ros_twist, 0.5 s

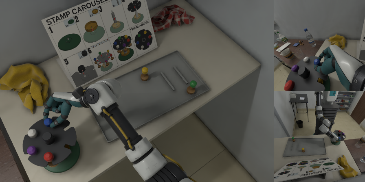R 595 -75 146, -9 81 -59, 99 11 0, 11, tips 17 28 124, 16 62 125, 7 45 63, -10 43 56, -22 42 50. Base. Camera 166 -60 885, 39 -35 -85, -65 -76 2

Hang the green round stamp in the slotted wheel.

twist: {linear: {x: 0.002, y: 0.001, z: 0.000}, angular: {x: 0.00, y: 0.00, z: 0.00}}
gripper: {position: 0.029}
thumb: {thumb_x: -0.001, thumb_y: -0.056, thumb_z: 0.006}
index: {index_x: -0.003, index_y: 0.058, index_z: 0.008}
middle: {middle_x: 0.000, middle_y: -0.002, middle_z: 0.010}
ring: {ring_x: 0.000, ring_y: -0.005, ring_z: 0.008}
little: {little_x: 0.001, little_y: -0.002, little_z: 0.006}
cmd_vel: {linear: {x: 0.000, y: 0.000}, angular: {z: 0.000}}
